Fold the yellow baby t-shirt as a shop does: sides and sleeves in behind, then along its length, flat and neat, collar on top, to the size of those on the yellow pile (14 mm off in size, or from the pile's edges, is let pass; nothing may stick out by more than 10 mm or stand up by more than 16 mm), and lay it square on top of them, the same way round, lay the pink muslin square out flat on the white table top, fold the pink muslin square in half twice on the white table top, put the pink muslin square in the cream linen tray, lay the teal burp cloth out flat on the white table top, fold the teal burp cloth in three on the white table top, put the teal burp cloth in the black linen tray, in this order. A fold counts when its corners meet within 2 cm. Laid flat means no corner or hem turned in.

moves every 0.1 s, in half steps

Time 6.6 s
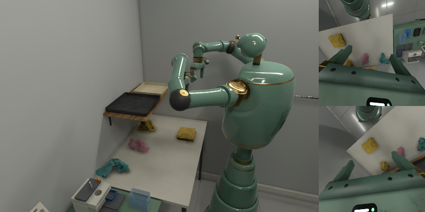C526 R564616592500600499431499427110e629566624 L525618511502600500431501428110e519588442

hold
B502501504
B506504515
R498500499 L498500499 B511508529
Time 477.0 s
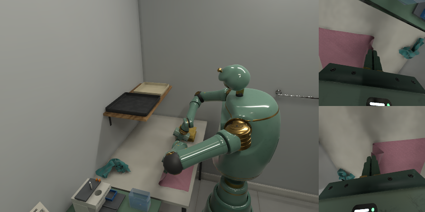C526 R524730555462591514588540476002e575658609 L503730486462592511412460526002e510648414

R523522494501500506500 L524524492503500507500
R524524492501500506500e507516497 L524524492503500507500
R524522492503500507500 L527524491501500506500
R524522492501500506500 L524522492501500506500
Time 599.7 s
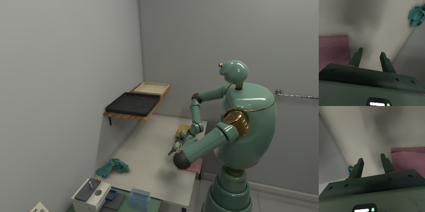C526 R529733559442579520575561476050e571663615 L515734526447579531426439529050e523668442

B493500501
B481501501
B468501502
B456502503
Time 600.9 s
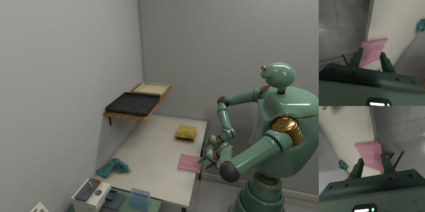C526 R578733537441579519576561478050e619663594 L566734503446579530425439527050e575668420

B484501501
hold
hold
hold
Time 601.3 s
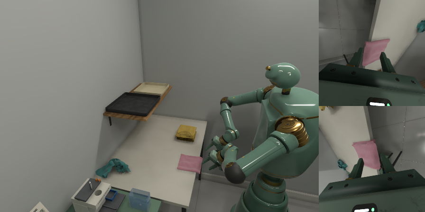C526 R581733535442579519576561478050e622663592 L569734501446579529425439527050e579668418

hold
hold
hold
R500500500500500500505 L500500500500500500505
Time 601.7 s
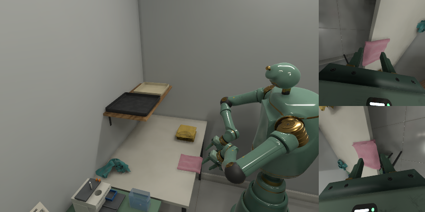C526 R582733535442579519576561478050e622663592 L569734501446579529425439527050e579668418

R500504500502500504500 L502504501502500504500
R500508500502500508500 L503508502505500508500
R502512501502500511497 L502512504505502510497
R501514503503502514500 L501514506506502513500
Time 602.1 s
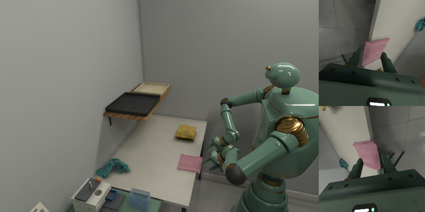C526 R581735535438576520573565478052e623666591 L569736502443576532428435525053e580670418

R499516502505502515500 L503516507506500516500
R499518502506502516500 L506518506506500516500
R499518502505502518500 L506518506506502516500
R499518502505500518500 L503518507508502517500
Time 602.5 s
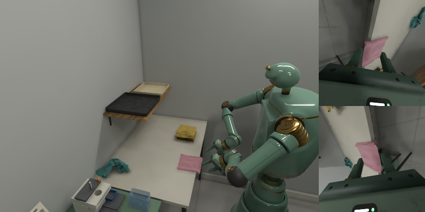C526 R581739536430567523564574480052e625671589 L570740503435567535436426523052e583676419

R501520503505500518500 L503518507508502517500
R501518503505502518500 L503518507508502517500
R502516501506502516500 L503518507507502514500
R499514502505500515500e505520482 L503516507507500514500
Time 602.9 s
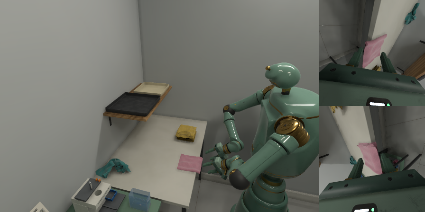C526 R581743536422557527554582483052e628677585 L570744505428557540446418519052e587681421

R496516502504500517500 L500516507506500516500
R496516502505500518500 L498514506506500516500
R493516503506500516500 L496514507505500518500
R492516505506500516500 L495516508505500518500e510516521
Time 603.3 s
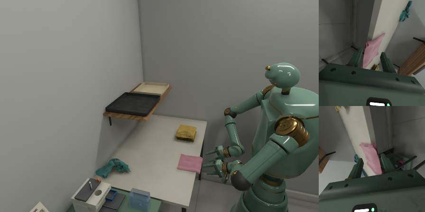C526 R580747537416546529544589486052e629682582 L570747506422546542456411515052e590686423

R490514505504500517500 L493516507505500515500
R490514505505500515500 L490512508505500515500
R490512505503500509500 L493512507502500511500
R490510505503500507500 L493510507503502507500
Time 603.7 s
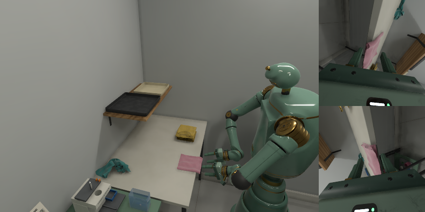C526 R578750538412537530535593489052e631685578 L568750508418537543465407512052e593689428

R487508506 L490508508
R485508505 L486508507
R482506505e499500497 L483508508
R480506506 L482506510
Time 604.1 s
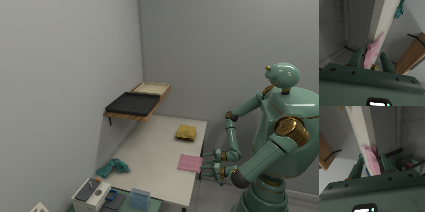C526 R575752539411535530533594490052e630685577 L565752510417535544467406512052e592689430

R478506508 L482506510
R480506506 L480506509
R480504506 L480506509
R481504507e503502502 L483504508
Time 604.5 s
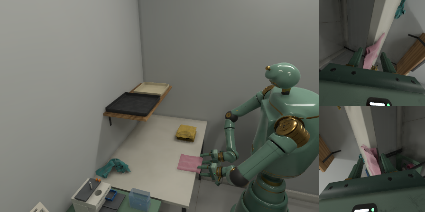C526 R569753541411535530533594490052e629685576 L561754512417535544467406512052e592689433

R485502505 L487502506
R491502503e508506503 L490500505
R494500501 L493500503
hold
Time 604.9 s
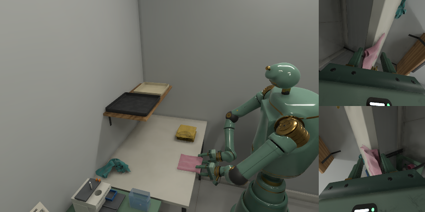C526 R567754541411535531533594490052e631686576 L558754513417535544467406512052e591688434

hold
hold
R499502502 L499500502
R496502502 L496502502
R492504502 L493504503
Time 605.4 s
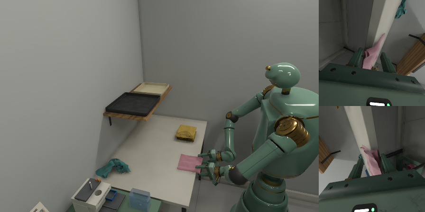C526 R566754542411535530533594490052e630686576 L558755513417535544467406512052e591688434

R492504502 L493504503499498502500
R493504503499498502500 L493502503
R496502502499498502496 L496500502500500500496
R499498502500500500500
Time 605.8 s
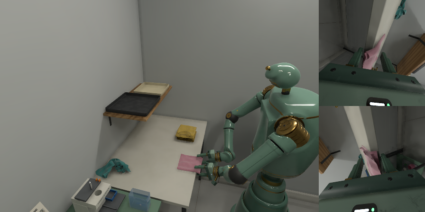C526 R565755542411534530533594489052e630686575 L556755514417534543467406512052e591689436

R501496498500500500496 L504498498500500500496
R504494498500500500496 L507494497
R506494499500500500496 L506492499500500500496
R506492499500500500496 L506492499
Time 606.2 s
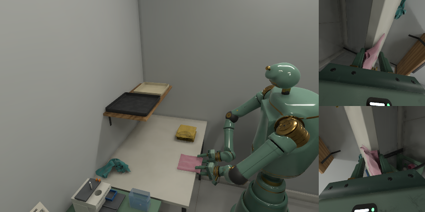C526 R565754542411534530533594489042e630685576 L557754514417535544467406512040e591688435

R506494499500500500496 L506494499500500500496
R506494499500500500496 L504496498
R506496499500500500496 L504496498500500500496
R504496498500500500496
